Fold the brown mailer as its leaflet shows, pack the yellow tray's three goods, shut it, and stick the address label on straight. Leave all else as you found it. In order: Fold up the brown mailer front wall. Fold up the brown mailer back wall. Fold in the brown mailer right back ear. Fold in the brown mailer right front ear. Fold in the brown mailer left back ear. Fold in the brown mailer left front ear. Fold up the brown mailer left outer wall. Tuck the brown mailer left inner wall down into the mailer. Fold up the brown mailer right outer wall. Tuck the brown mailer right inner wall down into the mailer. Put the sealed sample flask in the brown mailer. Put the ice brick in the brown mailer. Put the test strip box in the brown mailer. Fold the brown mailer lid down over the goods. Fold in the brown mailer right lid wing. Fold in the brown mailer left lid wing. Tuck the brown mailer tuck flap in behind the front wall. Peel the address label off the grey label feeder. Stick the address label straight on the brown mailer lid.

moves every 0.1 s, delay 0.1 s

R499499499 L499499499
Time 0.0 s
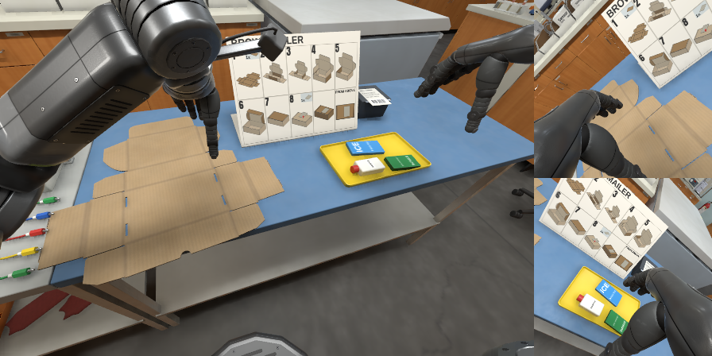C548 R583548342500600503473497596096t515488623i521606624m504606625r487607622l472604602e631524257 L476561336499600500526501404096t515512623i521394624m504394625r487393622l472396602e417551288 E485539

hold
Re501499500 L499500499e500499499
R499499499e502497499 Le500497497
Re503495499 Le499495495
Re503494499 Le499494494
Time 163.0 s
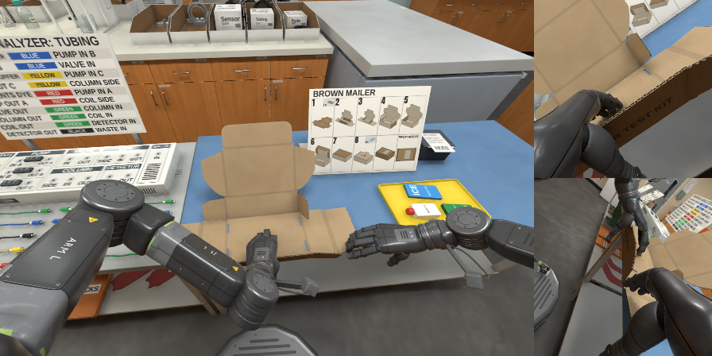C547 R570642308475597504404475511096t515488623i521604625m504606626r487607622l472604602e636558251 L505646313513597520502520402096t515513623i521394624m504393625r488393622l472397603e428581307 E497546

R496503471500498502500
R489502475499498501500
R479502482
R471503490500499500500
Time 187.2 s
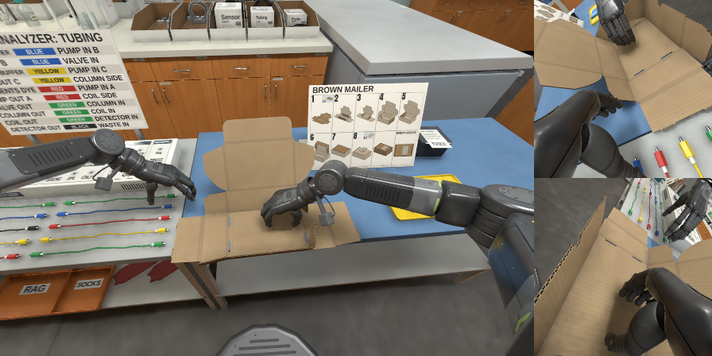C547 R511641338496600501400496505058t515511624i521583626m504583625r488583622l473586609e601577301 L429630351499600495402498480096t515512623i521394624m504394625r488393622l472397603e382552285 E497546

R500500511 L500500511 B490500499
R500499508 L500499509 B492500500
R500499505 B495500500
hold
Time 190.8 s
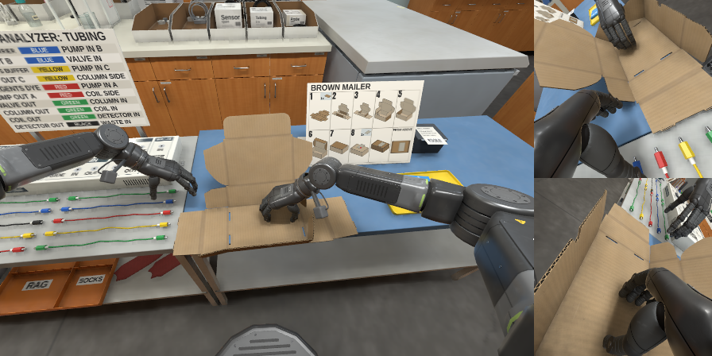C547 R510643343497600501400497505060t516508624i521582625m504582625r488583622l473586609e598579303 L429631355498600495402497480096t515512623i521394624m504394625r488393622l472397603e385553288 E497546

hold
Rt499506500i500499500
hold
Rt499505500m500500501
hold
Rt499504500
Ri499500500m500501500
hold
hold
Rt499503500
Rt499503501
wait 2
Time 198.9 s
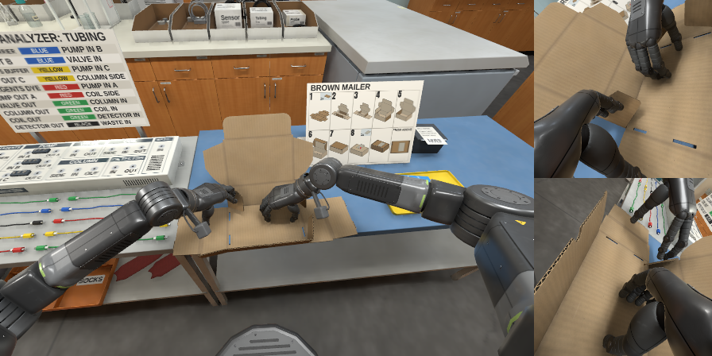C547 R510644343496600501400496505059t517508624i521582626m504582625r488583622l473586609e598579303 L467634342502599515439513422096t515512623i521398625m504393625r488393622l472396602e390601268 E497546

Ri500500499
Rt499504500
Rt499505500i500499500
Rt499506500 Lm500500499
Rt499505500
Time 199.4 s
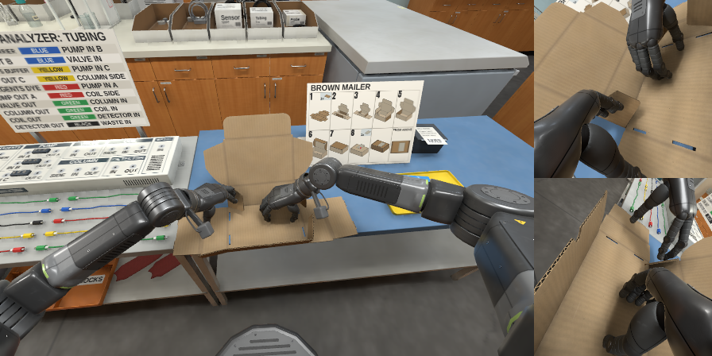C547 R510644343496600501400496505059t517508624i521581625m504582625r488583622l473586609e598579303 L467634342502599515440513421096t515512623i521398625m504393626r488393622l472396602e390601268 E497546

L501501502m500500499
Rt499504500i500500499
L500501502
Rt498503500i500501500
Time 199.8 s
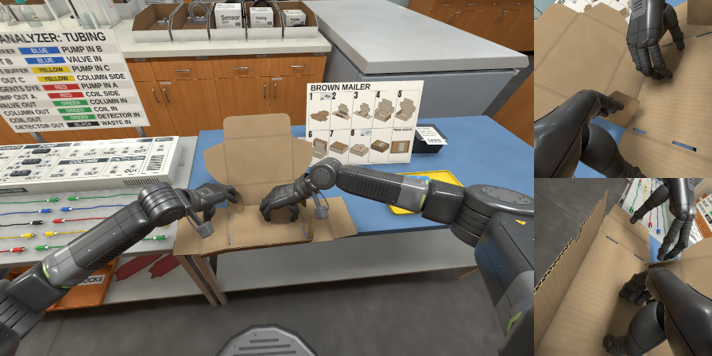C547 R510644343496600501400496505059t517508624i521581625m504582625r488583622l473586609e598579303 L467635342502599515439513421096t515512623i521398625m504394625r488393622l472396602e390601268 E497546

Lm500500501
hold
L501500501
hold
Lm500499500
hold
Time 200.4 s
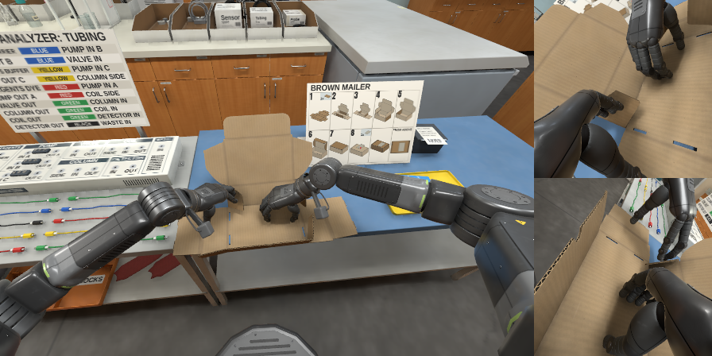C547 R510644343496600501400496505060t517507624i521582625m504582625r488583622l473586609e598579303 L467635342502599515439513421096t515512623i521398625m504394626r488393622l472396602e390601268 E497546

hold
hold
hold
Lm500499499
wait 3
Li500495498m500499500
Li500494498
Li500493498
hold
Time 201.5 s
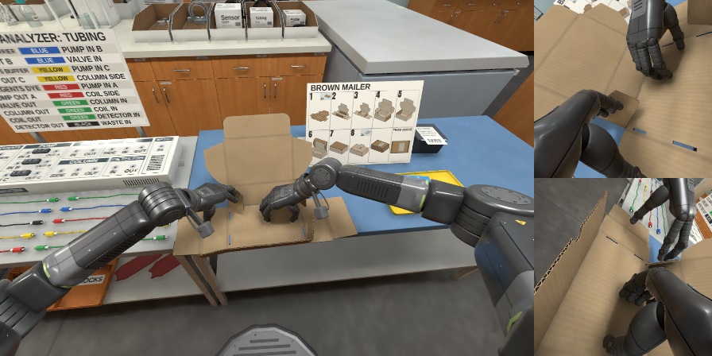C547 R510644343496600501400496505060t517507624i521582625m504582625r488583622l473586609e598579303 L467635342502599515439513421096t515512623i521396625m504393625r488393622l472396602e390601268 E497546

hold
L499500500500501500500
L490500497500506500500m500501500
L480499493499510499500
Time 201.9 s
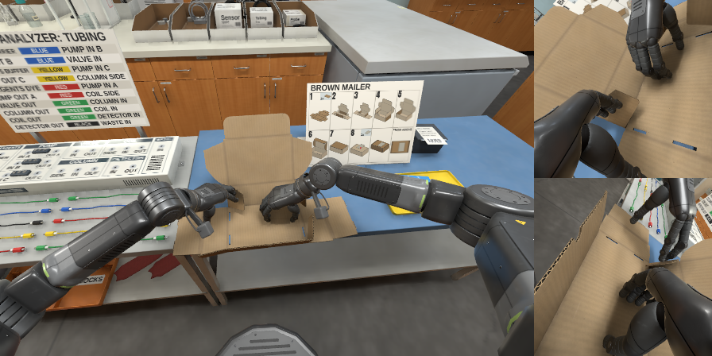C547 R510644343496600501400496505060t517508624i521582625m504582625r488583622l473586609e598579303 L467635342502599515439513422096t515513623i521394624m504393625r488393622l472396602e390601268 E497546

L473499490499513499500
L472499488499513499500
L471501488499512499500i501500500
L472503487499510498500i500501500
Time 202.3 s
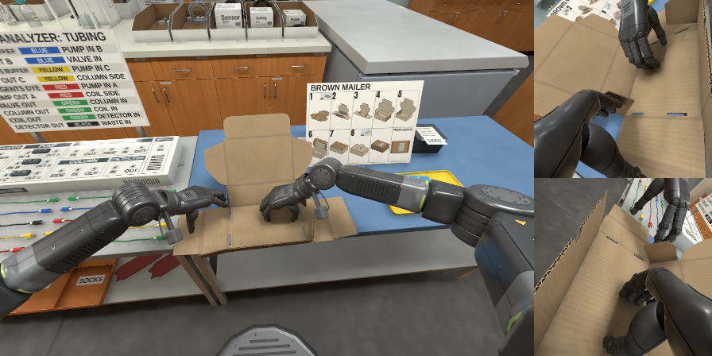C547 R510644343496600501400496505060t517507624i521582625m504582625r488583622l473586609e598579303 L457634338506599513426513433096t515513623i521393624m504394625r488393622l472396602e381593262 E497546

L472505486499510498500
L473504485499510498500
L476503484499509499500i500497499
L479502481499509499500
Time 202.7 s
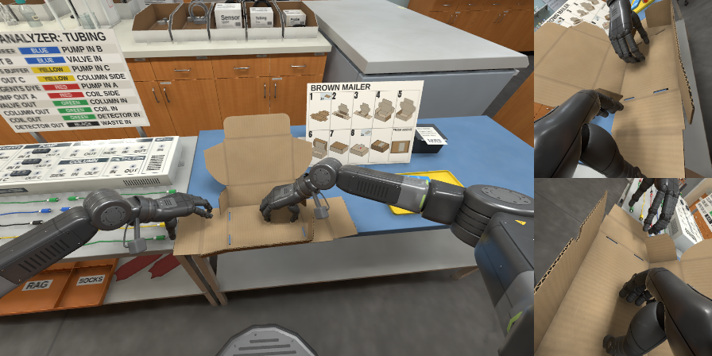C547 R510644343496600501400496505060t517507624i521582625m504582625r488583622l473586609e598579303 L445636330510599511418515445096t515513623i521398625m504394625r488393622l472396602e372583253 E497546

L482502479499508499500
L483502477499507499500
L486502475499507499500
L489502474499507499500
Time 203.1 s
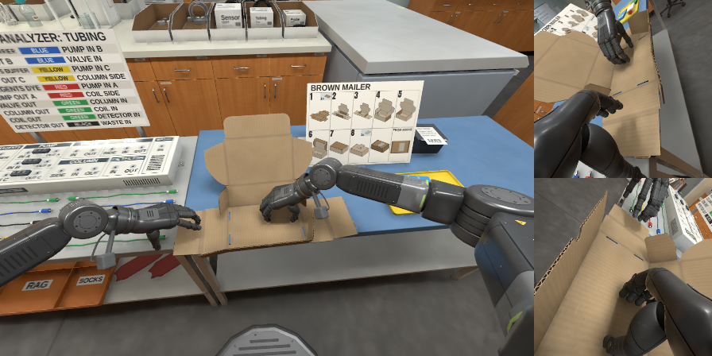C547 R510644343496600501400496505060t516507624i521582625m504582625r488583622l473586609e598579303 L438637321513599510413516454096t515512623i521396625m504394625r488393622l472396602e368576245 E497546

L492502473499507499500
L495503473499507499500
L499503472499506498500
L501505472499504498500
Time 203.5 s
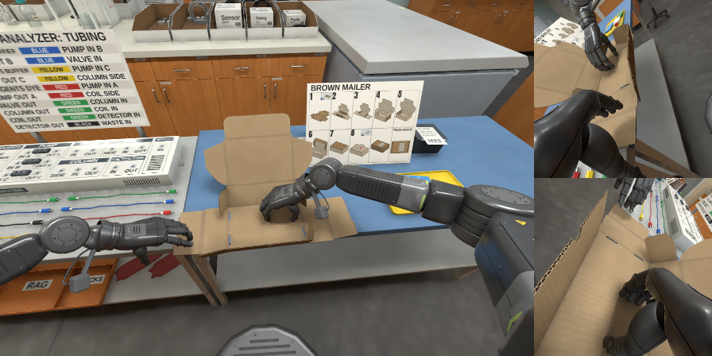C547 R510644343496600501400496505060t516507624i521582625m504582625r488583622l473586609e598579303 L436638310515599508409517462096t515512623i521396625m504394625r488393622l472396602e365570239 E497546

L503505471499503499500
L505505471500503499500
L507506471500503499500
L508507473500503499500
